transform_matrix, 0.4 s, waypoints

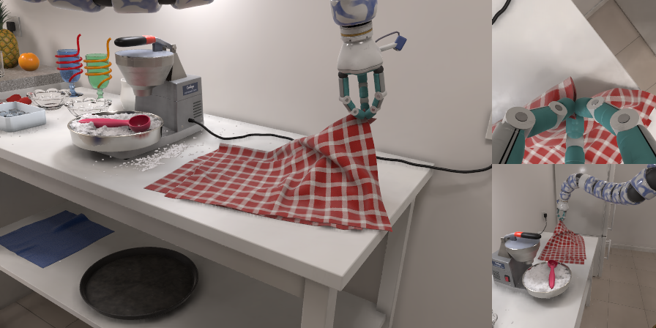R 758 -595 178, 23 -14 -96, -92 -36 -17, 1, tips 0 -7 147, 7 5 148, -8 6 146. Camera -137 -893 406, 78 51 -36, 56 -83 3
matrix: 0.321 -0.917 0.234 0.758 -0.922 -0.360 -0.143 -0.595 0.216 -0.170 -0.961 0.178; gripper: 0.001; thumb: 0.000 -0.007 0.147; index: 0.007 0.005 0.148; middle: -0.008 0.006 0.146

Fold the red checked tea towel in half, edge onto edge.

matrix: 0.322 -0.917 0.235 0.758 -0.922 -0.360 -0.144 -0.595 0.216 -0.170 -0.961 0.178; gripper: 0.048; thumb: 0.000 0.025 0.122; index: -0.032 -0.018 0.106; middle: 0.029 -0.016 0.109
